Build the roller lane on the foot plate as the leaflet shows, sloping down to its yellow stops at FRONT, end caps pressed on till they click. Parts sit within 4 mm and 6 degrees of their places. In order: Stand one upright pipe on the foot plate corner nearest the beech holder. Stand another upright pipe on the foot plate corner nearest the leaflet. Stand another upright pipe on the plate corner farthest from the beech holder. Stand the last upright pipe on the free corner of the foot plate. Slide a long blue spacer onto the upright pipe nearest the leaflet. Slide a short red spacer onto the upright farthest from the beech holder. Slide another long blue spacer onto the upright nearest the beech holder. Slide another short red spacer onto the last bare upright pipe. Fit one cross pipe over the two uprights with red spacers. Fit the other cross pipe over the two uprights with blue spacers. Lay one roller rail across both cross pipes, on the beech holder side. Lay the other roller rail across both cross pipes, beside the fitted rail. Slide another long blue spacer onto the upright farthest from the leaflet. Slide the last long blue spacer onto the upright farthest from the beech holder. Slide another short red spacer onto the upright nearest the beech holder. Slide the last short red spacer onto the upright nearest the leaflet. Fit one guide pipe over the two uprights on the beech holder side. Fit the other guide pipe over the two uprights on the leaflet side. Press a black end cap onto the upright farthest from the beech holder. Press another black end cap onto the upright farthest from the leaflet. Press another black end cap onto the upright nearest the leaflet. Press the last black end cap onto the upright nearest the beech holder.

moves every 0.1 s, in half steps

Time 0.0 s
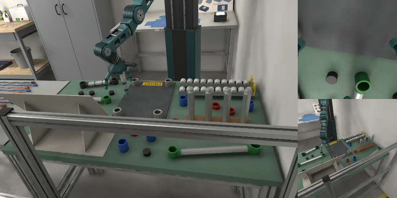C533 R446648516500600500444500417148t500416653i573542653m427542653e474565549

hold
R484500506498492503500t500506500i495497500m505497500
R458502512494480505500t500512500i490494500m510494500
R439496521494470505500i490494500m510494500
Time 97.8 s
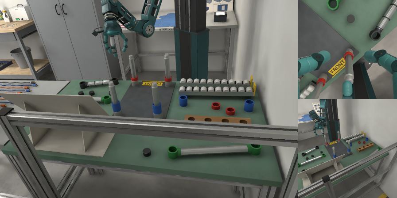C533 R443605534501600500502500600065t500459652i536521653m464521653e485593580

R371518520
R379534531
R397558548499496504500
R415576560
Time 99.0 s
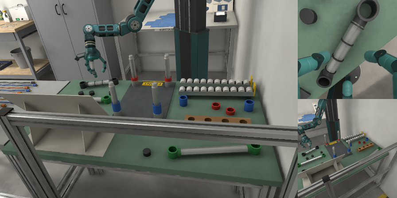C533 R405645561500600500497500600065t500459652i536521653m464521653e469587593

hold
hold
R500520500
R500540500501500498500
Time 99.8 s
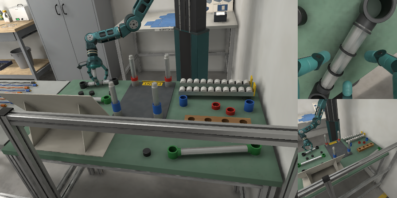C533 R405658561501600500497500600065t500459652i536521653m464521653e467585593

R500520500
hold
hold
Rt500503500i497498500m503498500
Rt500505500i495497500m505497500
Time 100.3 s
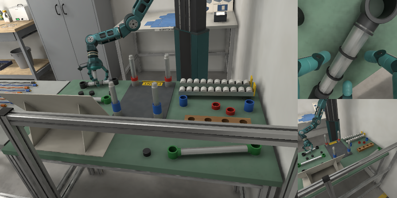C533 R405660561500600500497500600063t500460652i535520653m465520653e467585592

hold
Rt500505500i495497500m505497500
Rt500505500i495497500m505497500
Rt500505500i495497500
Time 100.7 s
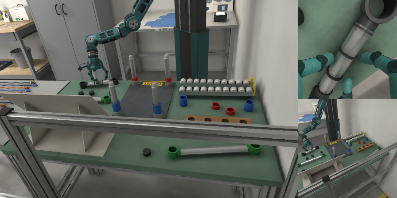C533 R405660561500600500497500600049t500466652i528516653m472516653e467585593

Rt500505500i495497500m505497500
Rt500499500i495497500m505497500
Ri495497500
Ri495497500m505497500
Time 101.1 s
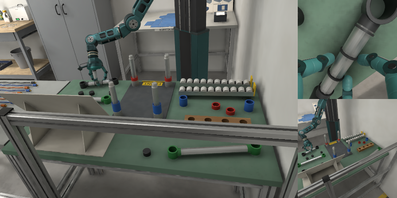C533 R405660561500600500497500600042t500466652i523513653m476514653e467585593

Ri495497500m505497500
Ri494497499m505497500
Ri494497499m505497500
Ri495497500m505497500
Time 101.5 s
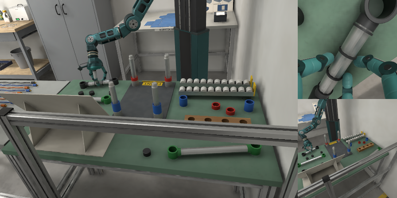C533 R405660561500600500497500600033t500466652i517510652m482511653e467585593

Ri495497500m505497500
Ri496498500m505497500
Ri495497500m505497500
Ri495497499m506497499
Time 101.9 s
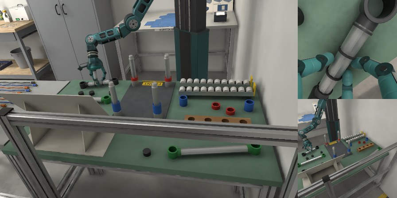C533 R405660561500600500497500600027t500465653i513508653m487508653e467585593

Ri495497499m506497499
Ri494497499m506497499
Rm505497500
Ri495497500m505497500
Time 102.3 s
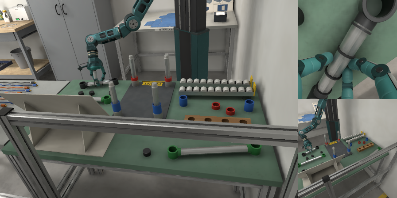C533 R405660561500600500497500600021t500464653i509505653m491505653e467585593

Ri495497499m506497499
Rt500505499i494497497m506496496
Rt500513496i487493491m514492490
Rt500519494i480489485m520488484
Rt500520493i480488484m521488484
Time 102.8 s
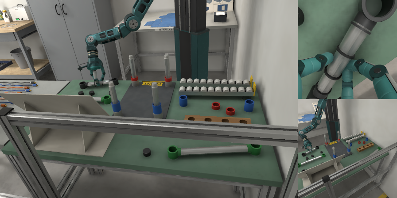C533 R405660561500600500497500600016t500465653i506503652m494503652e467585593

Rt500520493
hold
hold
R500474500i481489486
R501450498500504500500
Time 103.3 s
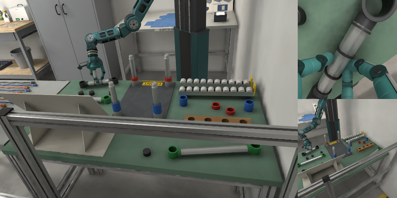C533 R405658561500600500497500600015t500465652i506503651m494503652e467586593

R511444495500516500500
R525456488500530500500
R541466482500548500500
R552474478500562500500
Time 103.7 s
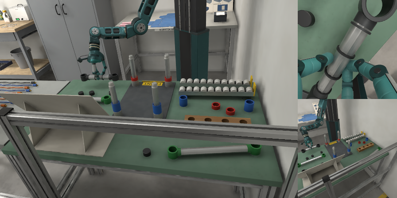C533 R411648558500600500524500597015t500465652i506503651m494503652e477592593

R554474474500566500500
R550470474500564500500
R541474480500552500500
R531482487500536500500
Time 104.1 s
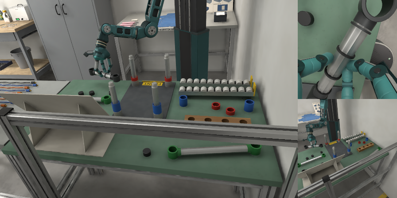C533 R421642554500600500561500579015t500465652i506503651m494503652e490598593

R516490494500518500500
hold
hold
R500500500
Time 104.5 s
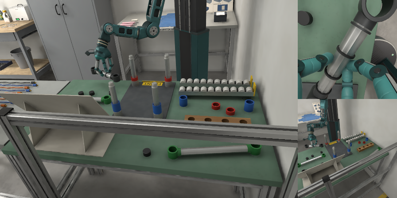C533 R422642553500600500565500576015t500465652i506503651m494503652e493598593

B499500500
B492500495
B481500488
B476501479
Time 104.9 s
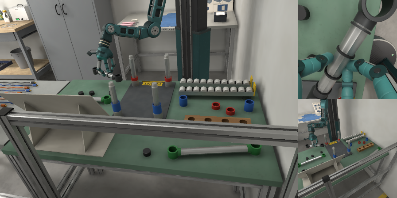C533 R426642555500600501565499576015t500465652i506503651m494503652e496598594

B482501477
hold
hold
hold
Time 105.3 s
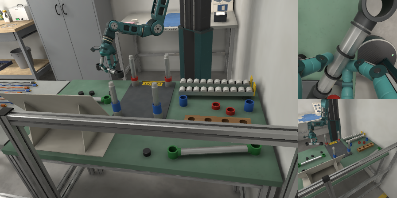C533 R428641563499600500568500573015t500465652i506503651m494503652e499598599

hold
hold
hold
hold
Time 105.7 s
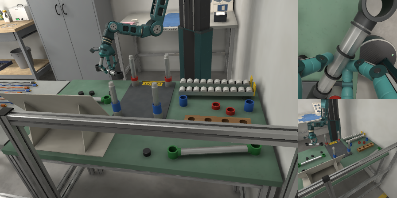C533 R427641562500600500568500574015t500465652i506503651m494503652e498598599

hold
hold
R507474490500498500500
R516442484500496500500
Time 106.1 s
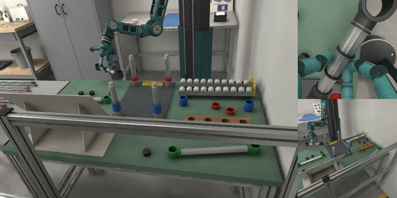C533 R428638560500600500567500574015t500465652i506503651m494503652e499598599

R512410472500492500500
R505392457500486500500
R511392442500478500500
R528406432501468498500
